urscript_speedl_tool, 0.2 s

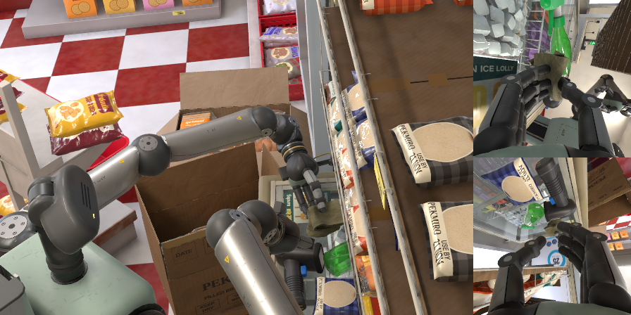R -15 1101 1126, 23 79 57, -93 0 37, 19, tips 0 -19 145, 23 17 147, 0 18 147, -23 17 147. L 58 1230 1359, 29 35 -89, 9 -94 -34, 6, tips 0 15 147, 23 -12 147, 0 -8 143, -23 -12 147. Camera 2109, -7 61 79, 99 11 0

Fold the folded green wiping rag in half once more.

speedl(in_tool([0.000, 0.000, 0.000, 0.00, 0.00, 0.00]), a=5) # right
rq_move(217) # right
set_thumb([0.000, 0.000, 0.000]) # right
set_index([0.000, 0.000, 0.000]) # right
set_middle([0.000, 0.000, 0.000]) # right
set_ring([0.000, 0.000, 0.000]) # right
speedl(in_tool([-0.019, -0.014, -0.012, 0.00, 0.00, 0.00]), a=5) # left
rq_move(255) # left
set_thumb([0.000, 0.000, 0.000]) # left
set_index([0.000, 0.000, 0.000]) # left
set_middle([0.000, 0.000, 0.000]) # left
set_ring([0.000, 0.000, 0.000]) # left
